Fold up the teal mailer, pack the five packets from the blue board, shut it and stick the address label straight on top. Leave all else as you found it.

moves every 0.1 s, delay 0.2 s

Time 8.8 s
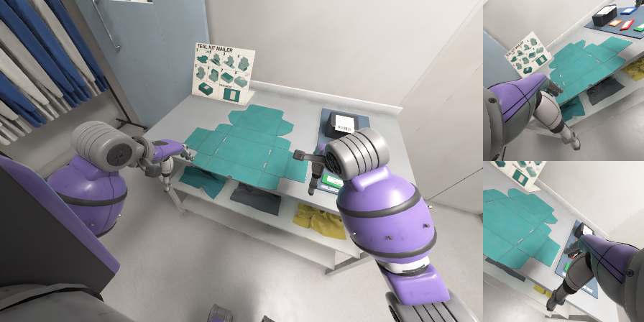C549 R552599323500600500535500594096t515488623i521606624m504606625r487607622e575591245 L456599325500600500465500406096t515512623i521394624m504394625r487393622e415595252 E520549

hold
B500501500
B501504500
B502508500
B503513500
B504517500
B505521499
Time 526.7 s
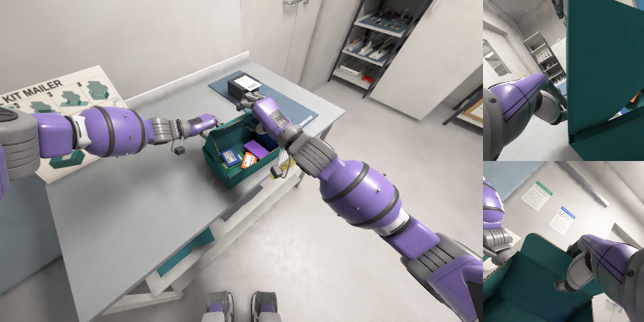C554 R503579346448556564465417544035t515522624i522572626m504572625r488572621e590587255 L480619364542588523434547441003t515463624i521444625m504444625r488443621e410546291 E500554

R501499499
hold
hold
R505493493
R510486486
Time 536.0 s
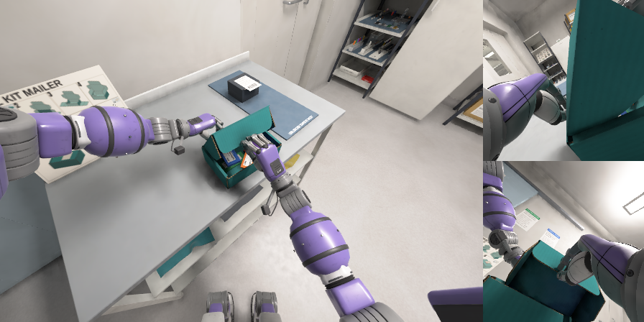C554 R504601337440520578488402516001t515539624i521556625m504554624r488557622e559604229 L479619364542588523434547441003t515463624i521444625m504444625r488443621e410546291 E500554

hold
hold
hold
hold
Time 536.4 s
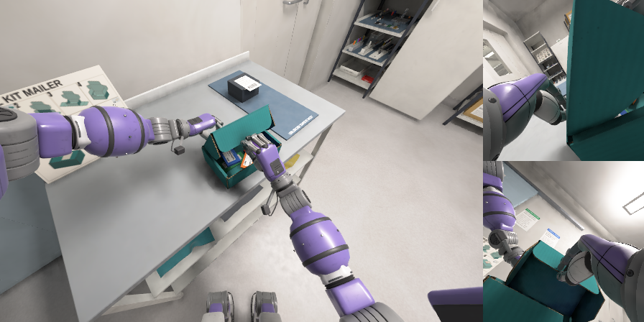C554 R504600337440520578488402516003t515538624i521556625m504556625r488557622e559604229 L479619364542588523434547441003t515463624i521444625m504444625r488443621e410546291 E500554

Rm499501501
hold
Li500499500
hold
R500499500499500499500m500501500
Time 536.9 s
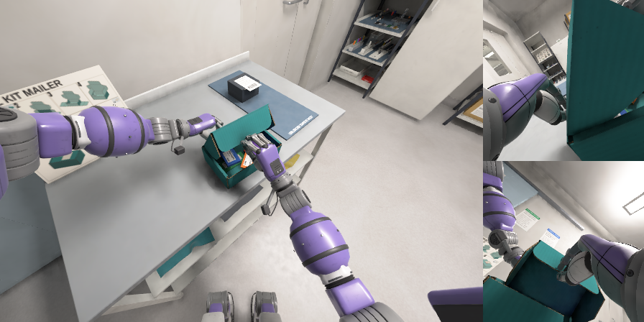C554 R504600337440520578488402516004t515538624i521556625m503557626r488557622e559604229 L480619364542588523434547441003t515463624i521444625m504444625r488443621e410546291 E500554

R502494497494500495500
R505488494489500491500
R505484493486500489500m501500500
R504484493485500489500
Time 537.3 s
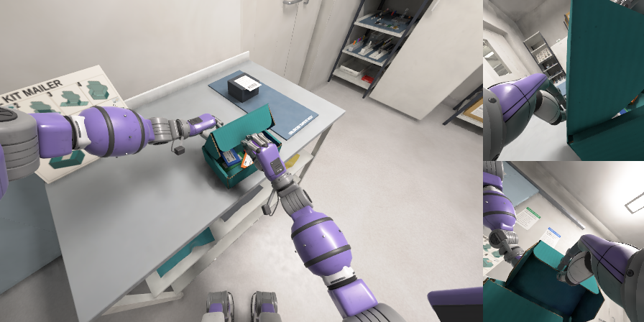C554 R504599337442527577484404521004t515538624i521556625m503557625r488557622e567602228 L480619364542588523434547441003t515463624i521444625m504444625r488443621e410546291 E500554

R503484495485500489500 Li501500501
R502483498485500489500
R502484499485500489500
R502484499484500488500
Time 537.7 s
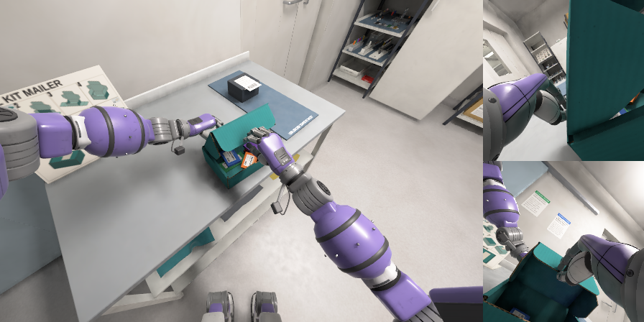C554 R506593334448552568469415542003t515538624i521556625m504556625r488557622e590592238 L480619364542588523434547441003t515463624i521444626m504444625r488443621e410546291 E500554

R501485501484500488500
R500485502484500488500m499500500
R499484502484500488500 Li499500499
R499484502485500488500m500499500
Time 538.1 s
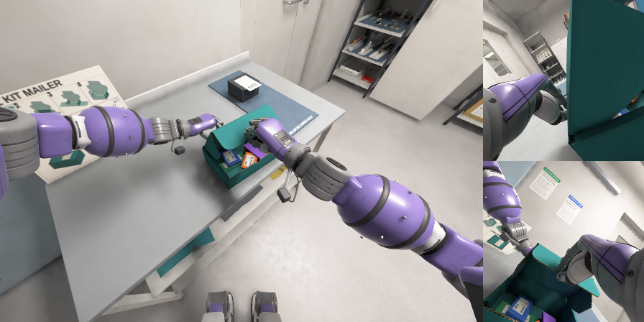C554 R507586333461576551454435561004t515538624i521556625m504557625r488557622e603574258 L480619364542588523434547441003t515463624i522444626m504444625r488443621e410546291 E500554

R498482503486499489500
R497482503487499491500
R497482503488500492500
R497482503489500492500
